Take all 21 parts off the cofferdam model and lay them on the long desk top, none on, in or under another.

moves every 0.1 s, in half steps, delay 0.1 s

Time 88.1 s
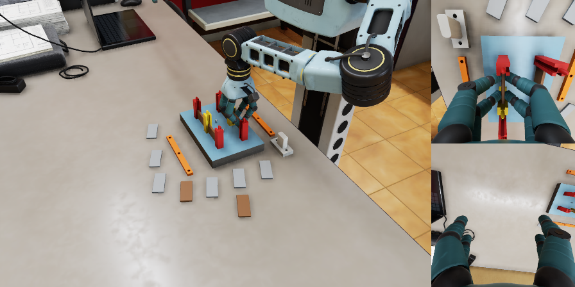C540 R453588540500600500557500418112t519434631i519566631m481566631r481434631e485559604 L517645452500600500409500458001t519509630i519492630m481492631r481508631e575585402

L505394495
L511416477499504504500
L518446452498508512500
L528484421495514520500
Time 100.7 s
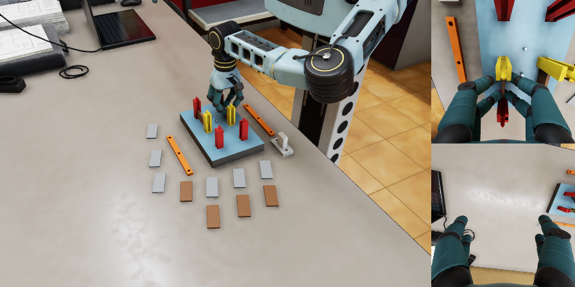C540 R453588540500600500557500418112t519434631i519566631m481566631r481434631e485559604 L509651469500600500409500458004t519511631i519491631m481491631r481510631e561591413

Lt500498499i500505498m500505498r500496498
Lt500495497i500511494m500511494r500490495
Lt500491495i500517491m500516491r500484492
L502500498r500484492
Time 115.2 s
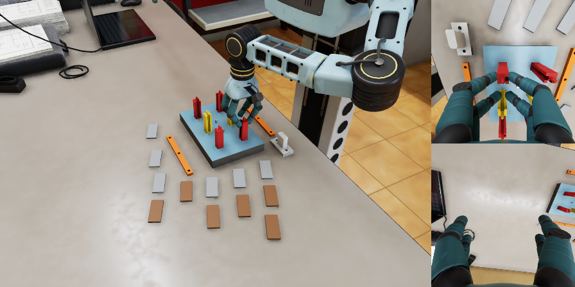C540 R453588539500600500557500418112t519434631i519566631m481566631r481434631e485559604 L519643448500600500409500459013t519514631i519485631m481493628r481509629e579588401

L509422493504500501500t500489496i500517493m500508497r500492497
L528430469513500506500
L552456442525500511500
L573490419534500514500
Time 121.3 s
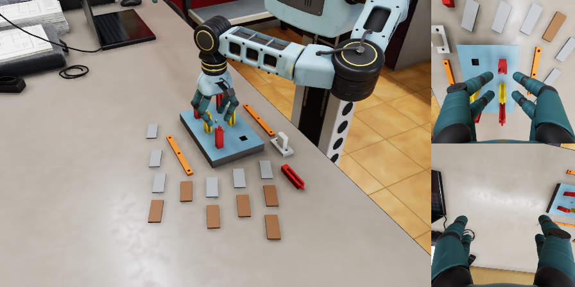C540 R453588540500600500557500418112t519434631i519566631m481566631r481434631e485559604 L502635440500600500409500459031t519523631i519476631m481477631r481523631e569584404

hold
hold
L504524499t500493500i500507500m500505500r500495500
L504548501t500498499i500503499m500501500r500498500
L504552501t500495498i500509497m500508498r500492498
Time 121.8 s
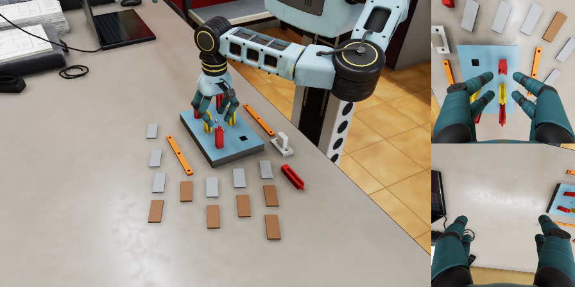C540 R453588540500600500557500418112t519434631i519566631m481566631r481434631e485559604 L502636440500600500409500459028t519522631i519477631m481478631r481523631e570584404

L502538500t500495500i500506500m500504500r500496500
L502520498t500496501i500504501
Lt500497501i500502501m500502501r500498501
Lt500501500i500498500m500503501r500497501
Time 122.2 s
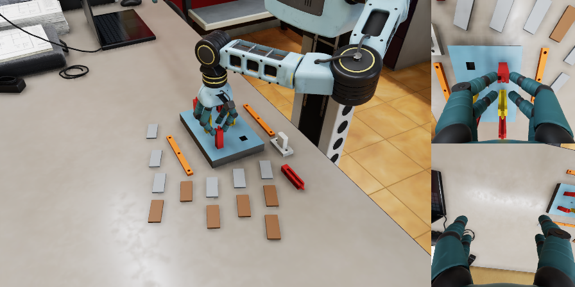C540 R453588540500600500557500418112t519434631i519566631m481566631r481434631e485559604 L502644440500600500409500459016t519516631i519484631m481483630r481517630e570587405

Lm500504501r500496501
Lt500495498i500507497m500505498r500495498
L502496500t500490497i500514495m500510495r500490495
L502482500t500488496i500518493m500513493r500487493
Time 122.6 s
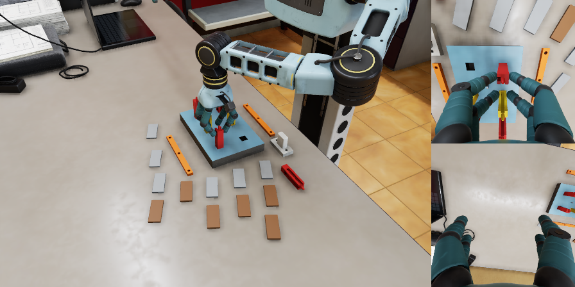C540 R453588540500600500557500418112t519434631i519566631m481566631r481434631e485559604 L502644440500600500409500459016t519516631i519484631m481487631r481514631e570587405

L502462500
L502428500m500506497r500494497
L502398502
L504390515504500501500
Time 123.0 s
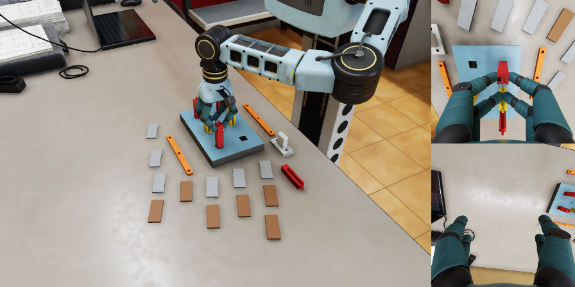C540 R453588540500600500557500418112t519434631i519566631m481566631r481434631e485559604 L502639440499600500409499459012t519514630i519486630m481494627r481506627e570585404

L508398535506500501500
L511426572512500504500
L515454605517500506500
L518478627523500509500
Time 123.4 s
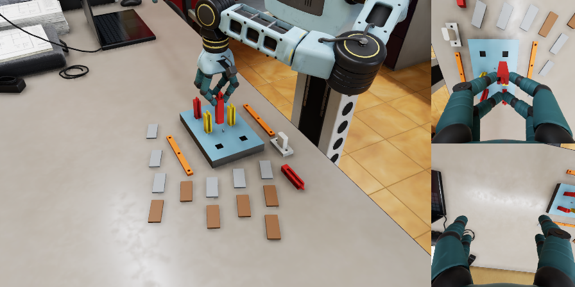C540 R454588540500600500557500418112t519434631i519566631m481566631r481434631e485559604 L503621446498600503409499458012t519514630i519486630m481494627r481506627e567579404

L519492636525500509500
L519496637525500511500
L519498637525500511500
L519498637525500511500
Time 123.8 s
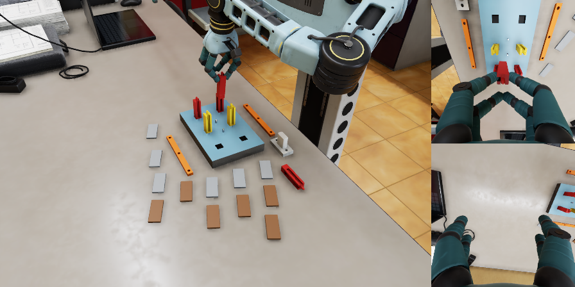C540 R453588540500600500557500418112t519434631i519566631m481566631r481434631e485559604 L505619469492598516409500458012t519514630i519486630m481494627r481506627e562582408

L521500638525500509500
L521504638527500510500
L519512636527502511500
L518536623527502511500
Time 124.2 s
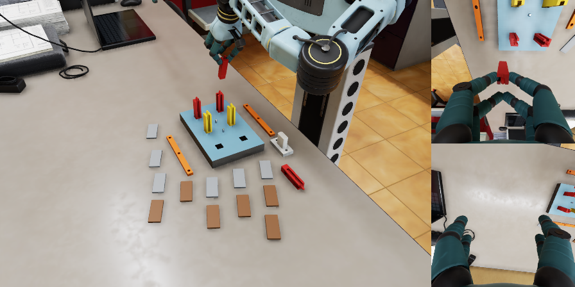C540 R453588540500600500557500418112t519434631i519566631m481566631r481434631e485559604 L508619493487595529409500458012t519514630i519486630m481494627r481506627e556587416

L517566607525500511500
L514596578525500511500
L510614550523500511500
L509614525519500508500
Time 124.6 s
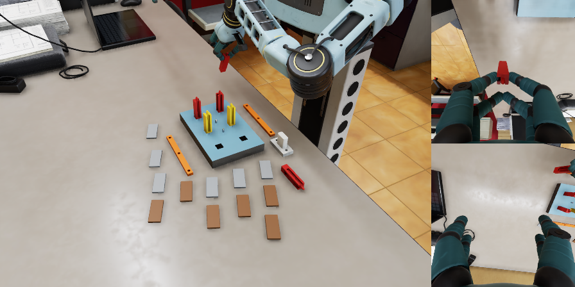C540 R453588540500600500557500418112t519434631i519566631m481566631r481434631e485559604 L510629513481589542409501458012t519514630i519486630m481494627r481506627e555597423

L507602505
L514580484505500505500
L518564466
L521556458
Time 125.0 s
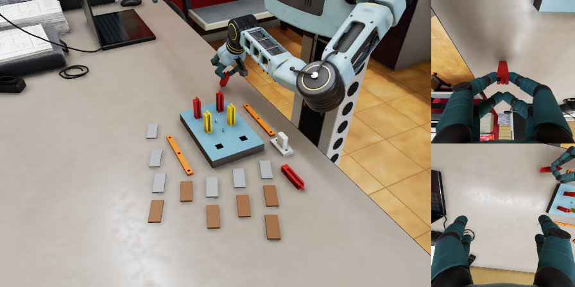C540 R453588540500600500557500418112t519434631i519566631m481566631r481434631e485559604 L511647515478584550409501459012t519514630i519486630m481494627r481506627e563606423

L521556460
L516552472
L510544481e517504492
L505528491
